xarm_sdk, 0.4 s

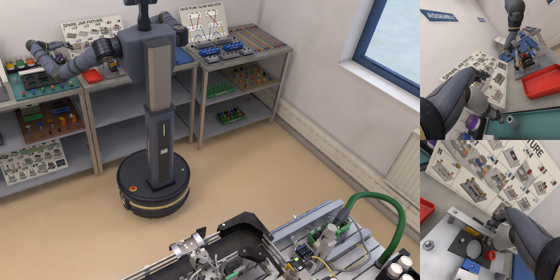R 527 19 80, 2 2 -100, 100 -1 2, 12, tips 15 33 124, 23 60 125, 6 60 125, -10 43 56, -22 42 51. L 581 328 143, 15 -48 -86, -25 83 -50, 96, tips 15 12 123, 21 -106 124, 4 -106 125, -13 -107 122, -28 -104 102. Base. Camera -1597 701 1247, 61 -45 -65, -53 -84 8
right.set_servo_cartesian([526.7, 19.0, 80.1, 178.9, -0.9, 89.5])
right.set_gripper_position(109)
right.move_thumb(15.1, 32.7, 124.0)
right.move_index(23.3, 60.0, 125.4)
right.move_middle(6.0, 60.1, 125.1)
right.move_ring(-10.4, 42.5, 56.2)
right.move_little(-21.8, 41.5, 50.8)
left.set_servo_cartesian([581.4, 328.3, 142.7, -149.8, 0.0, -162.9])
left.set_gripper_position(850)
left.move_thumb(15.0, 12.0, 123.1)
left.move_index(21.1, -105.7, 124.2)
left.move_middle(4.0, -106.2, 125.3)
left.move_ring(-12.5, -106.9, 121.5)
left.move_little(-28.1, -104.4, 102.2)
base.move(0.0, 0.0, 0.0)

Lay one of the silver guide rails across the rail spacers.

right.set_servo_cartesian([526.1, 19.2, 73.6, 179.0, -0.9, 89.6])
right.set_gripper_position(0)
right.move_thumb(17.3, 57.2, 114.3)
right.move_index(21.4, 47.7, 121.1)
right.move_middle(5.1, 49.0, 120.3)
right.move_ring(-10.6, 42.8, 55.9)
right.move_little(-21.3, 41.5, 50.8)
left.set_servo_cartesian([581.3, 328.4, 142.7, -149.8, 0.0, -162.9])
